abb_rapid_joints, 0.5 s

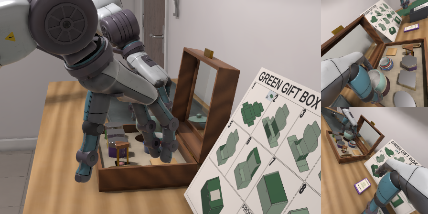R joints 95 88 -48 99 105 -70 -22, 648 -565 163, 0 0 -100, 85 53 0, 119, tips 21 -14 152, 30 130 154, 6 130 155. L joints 143 28 -113 101 85 -41 35, 766 -74 85, 0 -1 -100, -72 70 -1, 50, tips 21 -11 153, 22 -105 155, 8 -56 78. Torso joints 351. Base. Camera 582 -1235 423, 17 95 -26, 98 -17 1
T_ROB_R: MoveAbsJ [95.3,88.2,-48.1,99.3,104.7,-70.1,-21.7], vmax, fine, tool0;
T_ROB_R: g_MoveTo 119.0;
T_ROB_R: Set_thumb [21.3,-13.5,151.9];
T_ROB_R: Set_index [29.9,129.6,153.6];
T_ROB_R: Set_middle [5.8,130.3,154.5];
T_ROB_L: MoveAbsJ [143.4,28.2,-112.8,101.5,84.6,-40.9,35.4], vmax, fine, tool0;
T_ROB_L: g_MoveTo 49.8;
T_ROB_L: Set_thumb [21.3,-10.5,153.3];
T_ROB_L: Set_index [21.7,-105.3,154.7];
T_ROB_L: Set_middle [8.5,-56.1,78.5];
Set_torso [350.6];
Set_base [0.0,0.0,0.0];

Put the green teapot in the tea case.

T_ROB_R: MoveAbsJ [95.4,88.3,-48.1,99.3,104.8,-70.1,-21.7], vmax, fine, tool0;
T_ROB_R: Set_thumb [21.3,-13.4,152.0];
T_ROB_R: Set_index [30.0,129.5,153.6];
T_ROB_R: Set_middle [5.7,130.2,154.5];
T_ROB_L: MoveAbsJ [142.2,28.2,-113.2,101.7,82.2,-40.0,36.8], vmax, fine, tool0;
T_ROB_L: g_MoveTo 34.6;
T_ROB_L: Set_thumb [21.6,-26.0,153.0];
T_ROB_L: Set_index [22.4,-89.8,154.4];
T_ROB_L: Set_middle [8.5,-56.1,78.4];
Set_base [0.0,0.1,0.0];
